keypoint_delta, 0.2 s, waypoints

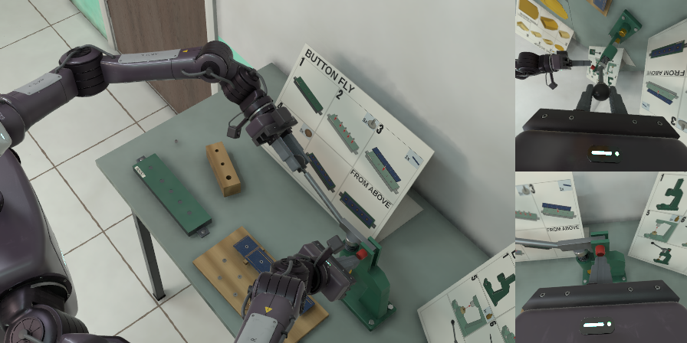R 190 1185 652, 65 57 50, 61 0 -79, 0. L 89 1127 857, 58 35 -73, 57 46 68, 29. Base. Camera 1388, 0 80 59, 100 0 0

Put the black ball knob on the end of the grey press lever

R501500500497500503503500496 L503501497483487481516514521 B500500500
